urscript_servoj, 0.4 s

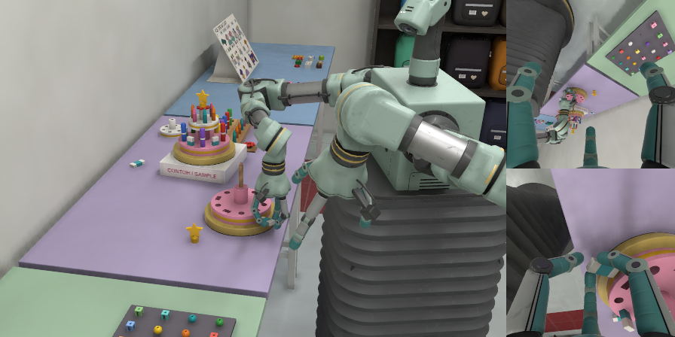R joints 79 29 -96 129 -138 106 -56, 349 -88 51, 0 0 -100, 55 -83 0, 24, tips 0 -20 146, 17 9 146, -18 10 146. L joints 21 102 6 117 -85 106 51, 323 380 341, 17 -39 -91, 61 76 -22, 142, tips 0 82 147, 71 -41 147, -71 -41 147. Torso joints 330. Base. Camera 508 1228 831, -7 -90 -43, -100 8 1
servoj([1.3851, 0.5039, -1.6759, 2.2476, -2.4102, 1.8451, -0.9835]) # right
rq_move(211) # right
set_thumb([0.000, -0.020, 0.146]) # right
set_index([0.017, 0.009, 0.146]) # right
set_middle([-0.018, 0.010, 0.146]) # right
servoj([0.3698, 1.7821, 0.0998, 2.0419, -1.4894, 1.8581, 0.8882]) # left
rq_move(0) # left
set_thumb([0.000, 0.082, 0.147]) # left
set_index([0.071, -0.041, 0.147]) # left
set_middle([-0.071, -0.041, 0.147]) # left
set_torso([0.330])
set_base([0.000, 0.000, 0.0000])

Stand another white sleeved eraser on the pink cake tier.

servoj([1.4246, 0.5281, -1.6528, 2.2575, -2.3634, 1.8577, -1.0091]) # right
rq_move(215) # right
set_thumb([0.000, -0.020, 0.145]) # right
set_index([0.016, 0.009, 0.145]) # right
set_middle([-0.017, 0.010, 0.146]) # right
set_base([0.000, 0.000, 0.0001])
